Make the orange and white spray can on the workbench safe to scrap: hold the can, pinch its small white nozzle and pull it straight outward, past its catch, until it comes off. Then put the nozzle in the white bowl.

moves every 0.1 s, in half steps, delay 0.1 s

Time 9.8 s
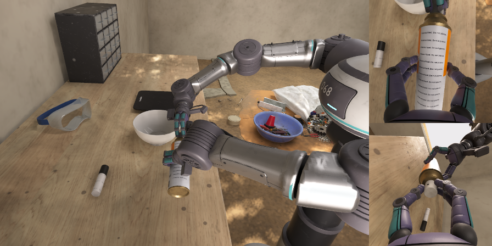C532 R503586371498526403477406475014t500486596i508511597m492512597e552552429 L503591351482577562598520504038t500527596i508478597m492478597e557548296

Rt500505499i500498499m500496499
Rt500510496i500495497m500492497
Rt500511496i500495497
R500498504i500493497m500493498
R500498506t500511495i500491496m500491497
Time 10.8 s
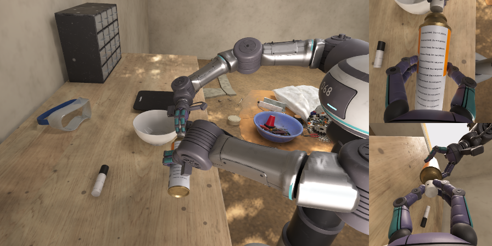C532 R503585374498526403477406475010t500488595i508509596m492510596e552552431 L502591351482577562598520504038t500527596i508478597m492478597e557548296

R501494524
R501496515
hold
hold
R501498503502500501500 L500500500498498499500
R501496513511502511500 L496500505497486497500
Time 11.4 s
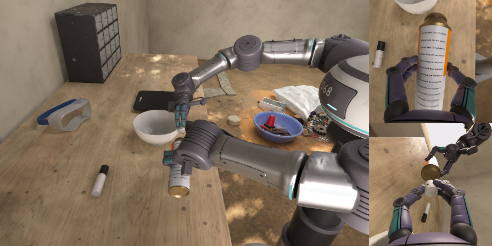C532 R503584378498526403477406475010t500488595i508509596m492510596e553551434 L503591351482577562598520504038t500527596i508478597m492478597e557548296

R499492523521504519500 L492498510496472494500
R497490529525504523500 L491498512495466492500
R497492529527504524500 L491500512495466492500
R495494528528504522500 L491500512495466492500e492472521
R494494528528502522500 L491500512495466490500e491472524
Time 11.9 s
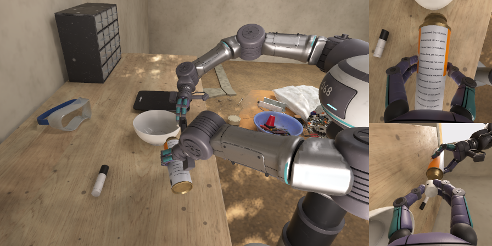C532 R503583384490542410491409459010t500488595i508509596m492510596e555542440 L500591353473580553595515527038t500527596i508478597m492478597e556544298

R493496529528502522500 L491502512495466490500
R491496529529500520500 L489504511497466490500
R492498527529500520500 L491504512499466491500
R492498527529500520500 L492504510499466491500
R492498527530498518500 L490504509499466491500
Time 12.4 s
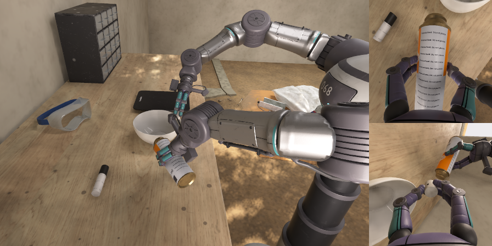C532 R500583392478562424507424436010t500488595i508509596m492510596e557533443 L497592356466585540583508555038t500527596i508478597m492478597e553538305

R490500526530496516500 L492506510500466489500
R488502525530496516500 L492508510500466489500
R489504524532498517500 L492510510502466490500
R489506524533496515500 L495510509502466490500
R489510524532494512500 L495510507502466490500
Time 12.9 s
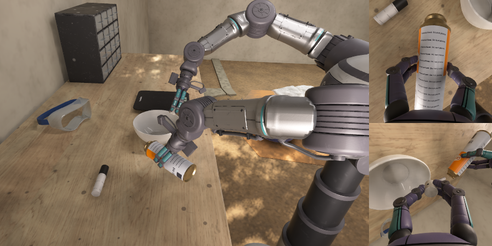C532 R497583400468577444520448417010t500488595i508509596m492510596e558526440 L495594358463588528561501579038t500527596i508478597m492478597e552537314

R488512521532496512500 L494512504504466491500
R486514518532496512500 L496514505504466491500
R488520515532494510500 L498514506504466491500
R489522511534494511500 L499512504505466491500
R491524507535494509500 L497512503507466492500
